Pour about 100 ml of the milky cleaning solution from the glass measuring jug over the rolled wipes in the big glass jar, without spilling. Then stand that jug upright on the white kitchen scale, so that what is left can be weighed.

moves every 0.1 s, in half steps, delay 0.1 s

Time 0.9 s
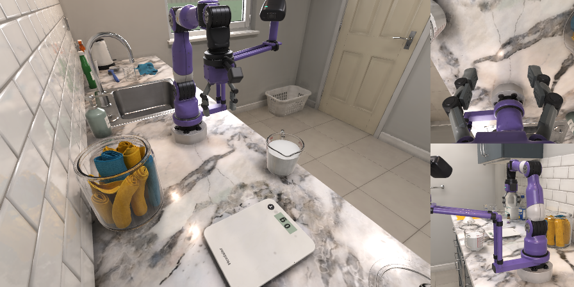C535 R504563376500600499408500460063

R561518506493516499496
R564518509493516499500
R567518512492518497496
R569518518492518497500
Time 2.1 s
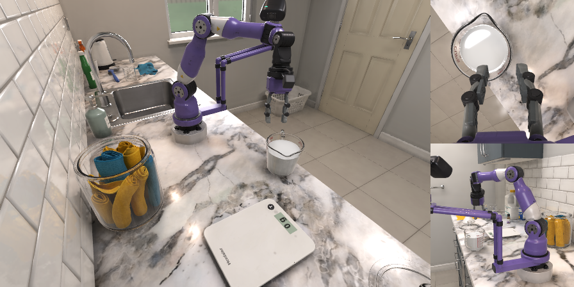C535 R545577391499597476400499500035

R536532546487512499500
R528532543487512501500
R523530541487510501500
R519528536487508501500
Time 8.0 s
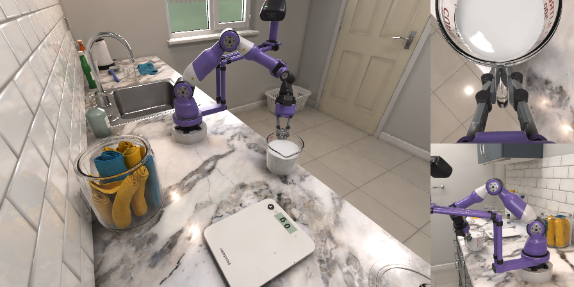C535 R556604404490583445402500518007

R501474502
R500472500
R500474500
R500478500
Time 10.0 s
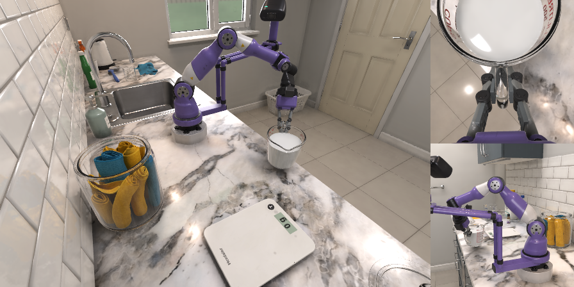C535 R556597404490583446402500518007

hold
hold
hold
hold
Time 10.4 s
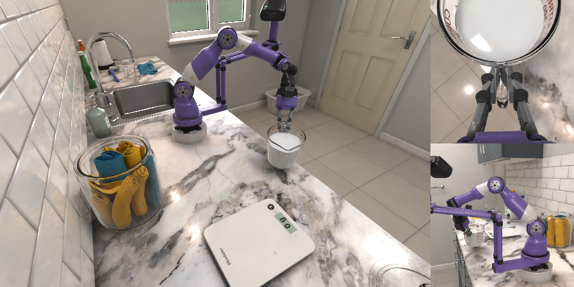C535 R556597404490583446402500518007

hold
hold
hold
hold
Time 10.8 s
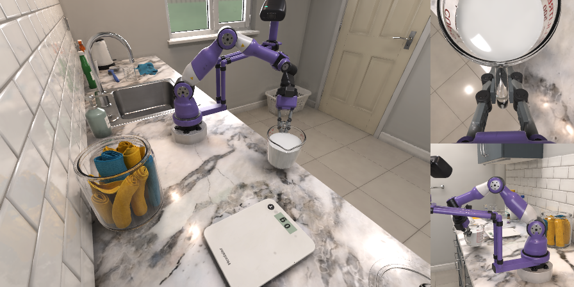C535 R556597404490583446402500518007

hold
hold
hold
hold
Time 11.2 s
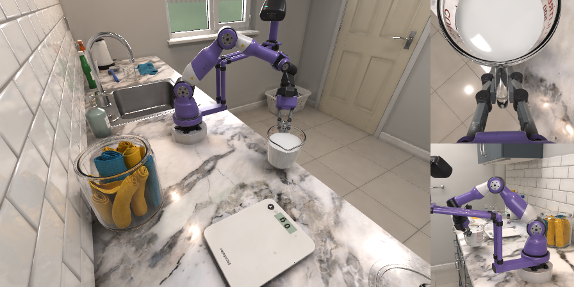C535 R556597404490583446402500518007

hold
hold
hold
hold
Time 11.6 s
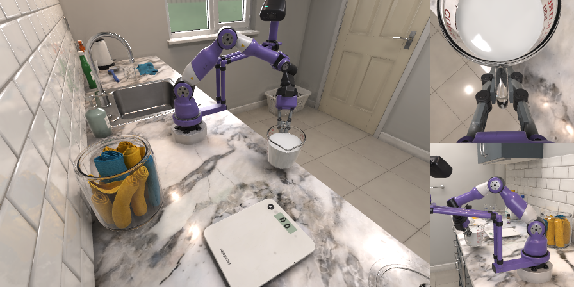C535 R556597404490583446402500518007

hold
hold
R500494500494500500500
R500492500494498500500
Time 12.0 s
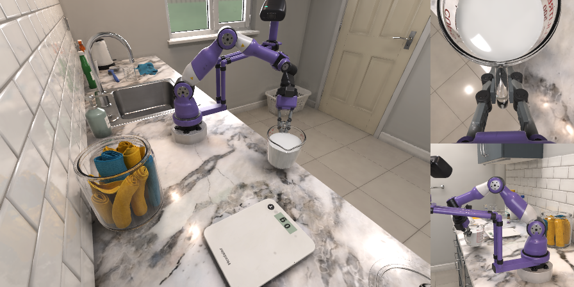C535 R556597404490583446402500518007

R498490501494496500500
R497488499494496500500
R496484495494496500500
R495480493493494503500
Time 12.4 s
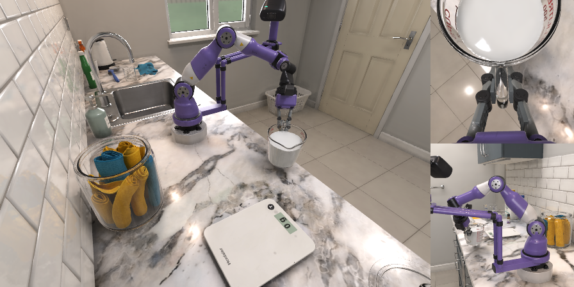C535 R556596404491582444401500515007

R494478490493494503500
R491478488494492500500
R485476484494492500500
R484474481492494501500
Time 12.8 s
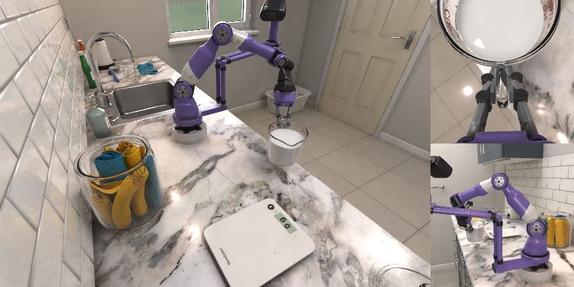C535 R554592401495581442400500509007

R480472478492494501500
R477470475492494501500
R474468472494494500500
R471468471494494500500
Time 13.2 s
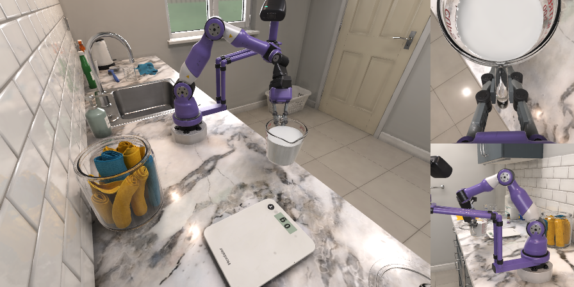C535 R550587396497580440400500504007

R466466468494496500500
R463466467496496501500
R458466465
R456464466494498500500
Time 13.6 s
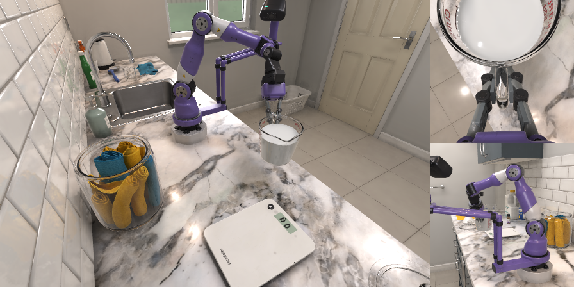C535 R542580389500580440400500500007

R452462465494498500500
R447462465
R442462467
R440462468494500500500
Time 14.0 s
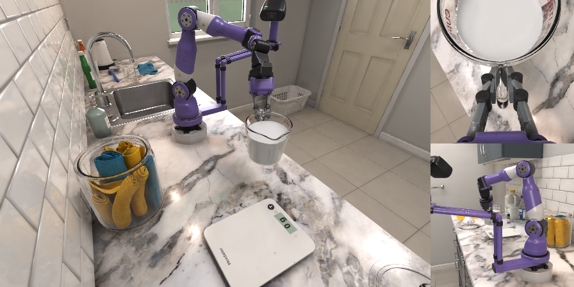C535 R531573381501580440400500499007

R438462469
R435464472
R430464476
R429464479494504500500
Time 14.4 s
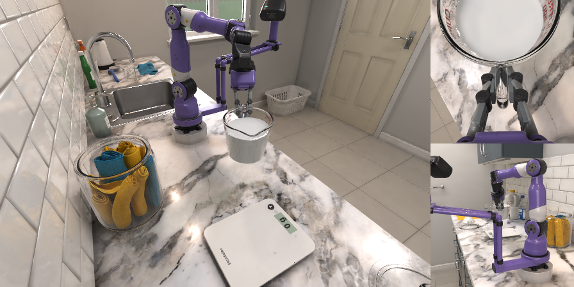C535 R516566374501580440400500498007

R431466482
R429466485494504502500
R427466490496506501500
R431468493496506500500
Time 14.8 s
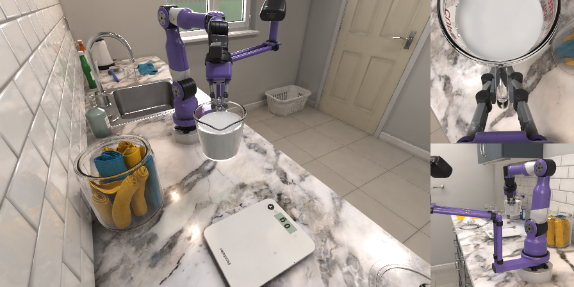C535 R498559371499580440400500501007

R432470497494506500500
R434472501494506500500
R435472504494506500500
R436474508494508502500
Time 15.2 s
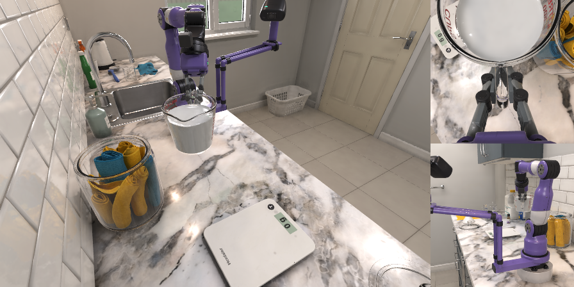C535 R485554371497580440400500504007

R440478511496508501500
R442480512496506500500
R448482514498508501500
R451484517498510501500
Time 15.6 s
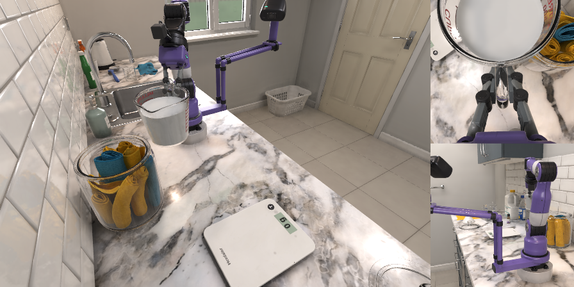C535 R472551374494580441400500509007

R453486517500508500500
R455490518500508500500
R460494518502510499500
R464494519503510501500
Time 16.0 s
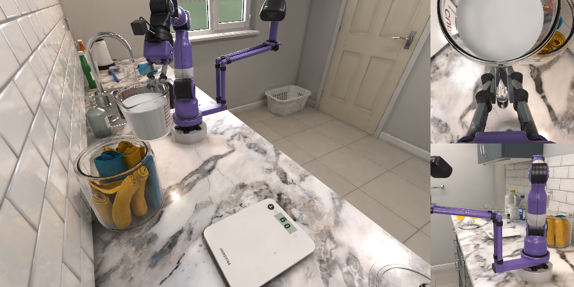C535 R462549377491583445401500516007

R468494517503508501500
R472496516502508499500
R475496514504510499500
R480494514504510499500
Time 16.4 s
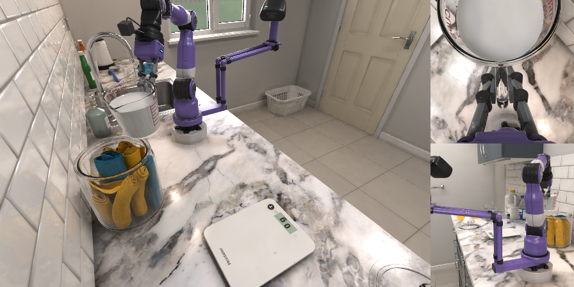C535 R456550381489586450403500523007

R484494513504510499500
R485494510502508499500
R488496509502506499500
R490494508502506499500
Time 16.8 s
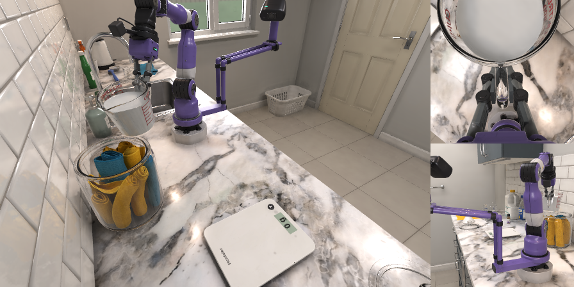C535 R452550384487589456404500529007

R494494507502504499500
R496494506502502499500
R497494503502502499500
R499494503500502500500
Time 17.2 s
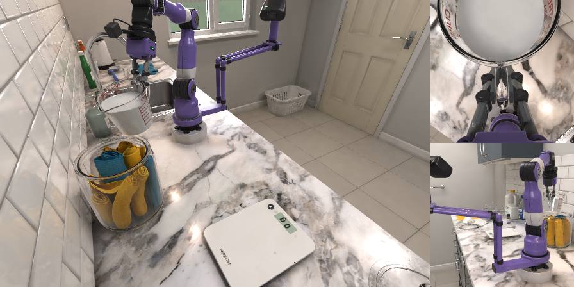C535 R451550385487591461405500532007

hold
R500494500
R500494500496500501500
hold
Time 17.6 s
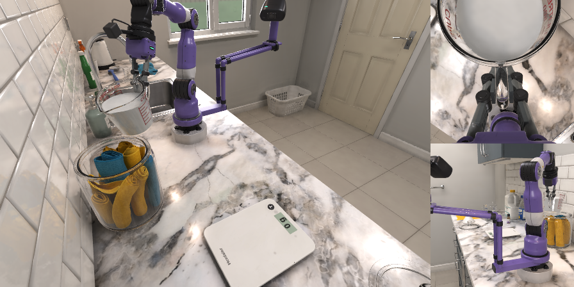C535 R450550385487592462405500532007

R500494500
hold
hold
hold
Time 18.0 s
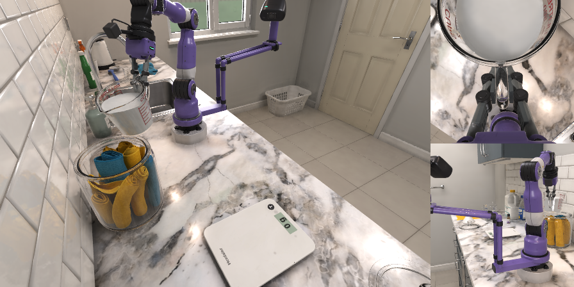C535 R450550385487592463405500532007

hold
hold
hold
hold
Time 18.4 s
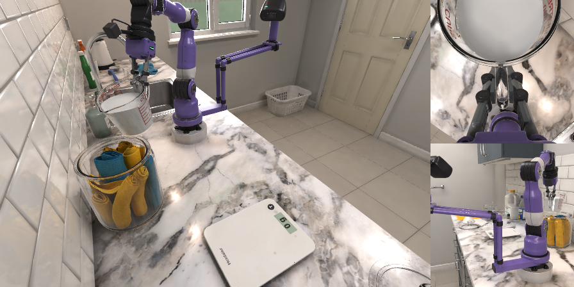C535 R450550385487592463405500532007

hold
hold
hold
hold
